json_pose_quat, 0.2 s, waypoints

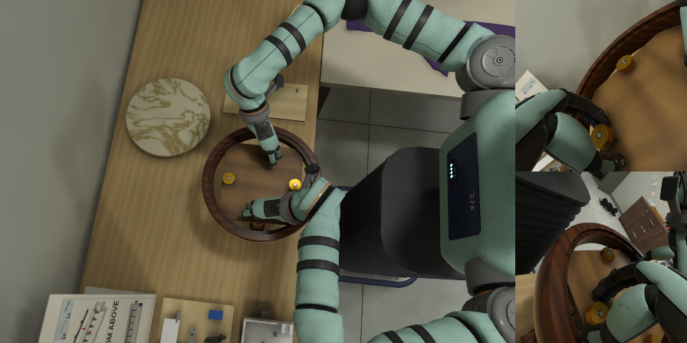R 476 -90 986, 0 1 -100, -49 87 1, 35, tips 13 15 104, 20 63 105, 6 64 105. L 469 62 987, 1 0 -100, -99 -16 -1, 38, tips 13 -15 104, 20 -64 105, 6 -67 106. Base. Camera 484 191 1841, 1 -25 -97, -99 -11 2
{"right": {"position": [0.476, -0.090, 0.986], "rotation": [0.000, -0.254, 0.967, 0.003], "gripper": 0.035, "thumb": [0.013, 0.015, 0.104], "index": [0.020, 0.063, 0.105], "middle": [0.006, 0.064, 0.105]}, "left": {"position": [0.469, 0.062, 0.987], "rotation": [0.002, -0.763, 0.646, -0.004], "gripper": 0.038, "thumb": [0.013, -0.015, 0.104], "index": [0.020, -0.064, 0.105], "middle": [0.006, -0.067, 0.106]}, "base": [0.000, 0.000, 0.000]}

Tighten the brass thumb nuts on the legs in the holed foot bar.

{"right": {"rotation": [-0.001, -0.250, 0.968, 0.003], "gripper": 0.025, "thumb": [0.013, 0.023, 0.104], "index": [0.020, 0.056, 0.105], "middle": [0.006, 0.056, 0.105]}, "left": {"position": [0.468, 0.063, 0.986], "rotation": [0.002, -0.760, 0.650, 0.001], "gripper": 0.029, "thumb": [0.013, -0.022, 0.104], "index": [0.020, -0.056, 0.105], "middle": [0.005, -0.065, 0.105]}}
